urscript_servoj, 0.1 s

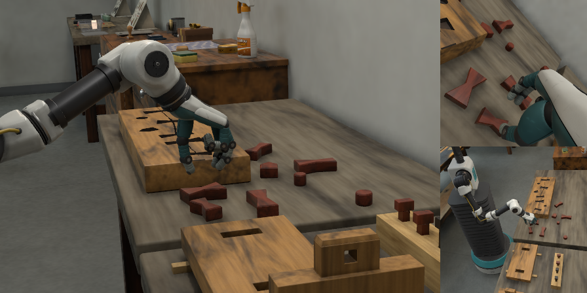R joints 13 19 105 17 -79 5, 500 -319 96, -1 0 -100, 100 0 -1, 39, tips 15 20 124, 24 73 126, 7 73 125, -10 40 66, -21 39 60. Torso joints 375. Base. Camera -58 -1446 443, 45 86 -24, 88 -47 -5
servoj([0.2195, 0.3233, 1.8353, 0.2995, -1.3807, 0.0832])
rq_move(152)
set_thumb([0.015, 0.020, 0.124])
set_index([0.024, 0.073, 0.126])
set_middle([0.007, 0.073, 0.125])
set_ring([-0.010, 0.040, 0.066])
set_little([-0.021, 0.039, 0.060])
set_torso([0.375])
set_base([0.000, 0.000, 0.0000])

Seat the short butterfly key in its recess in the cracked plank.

servoj([0.1930, 0.3113, 1.7805, 0.2834, -1.2977, 0.0683])
rq_move(159)
set_thumb([0.015, 0.021, 0.124])
set_index([0.024, 0.072, 0.125])
set_ring([-0.010, 0.040, 0.065])
set_base([0.000, 0.000, 0.0006])
